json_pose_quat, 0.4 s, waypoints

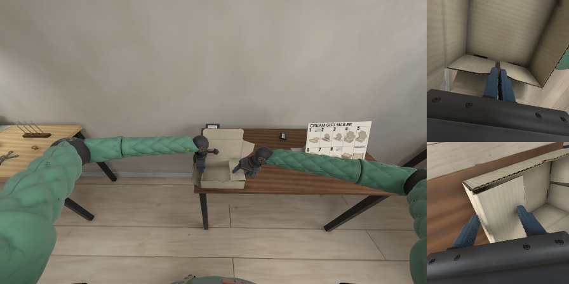R 655 -159 75, 14 44 -89, 0 90 44, 71. L 680 65 81, 0 0 -100, -100 0 0, 4. Base. Head 0 41. Camera 147 -2 778, 75 0 -67, 0 -100 0
{"right": {"position": [0.655, -0.159, 0.075], "rotation": [0.067, 0.018, 0.972, 0.226], "gripper": 0.071}, "left": {"position": [0.680, 0.065, 0.081], "rotation": [0.001, -0.707, 0.707, 0.000], "gripper": 0.004}, "base": [0.000, 0.000, 0.000], "head": [0.000, 0.721]}

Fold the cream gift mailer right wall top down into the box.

{"right": {"position": [0.655, -0.161, 0.068], "rotation": [0.066, 0.019, 0.969, 0.239], "gripper": 0.070}, "left": {"position": [0.679, 0.065, 0.076], "rotation": [0.001, -0.706, 0.708, 0.001], "gripper": 0.008}, "base": [0.000, 0.000, 0.001]}
